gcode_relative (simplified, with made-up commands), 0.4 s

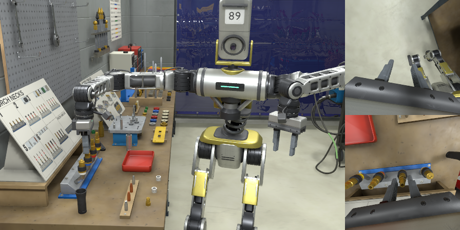R 470 -470 136, 1 0 -100, 93 37 0, 27. L 375 223 183, 0 0 -100, -46 -89 0, 47. Base. Camera 1493 156 618, -92 -27 -29, -28 96 1

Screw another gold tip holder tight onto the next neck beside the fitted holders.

T1 G91 G1 X0.1 Y0.1 Z-0.8 A0.1 B0.0 C29.4 S27.4
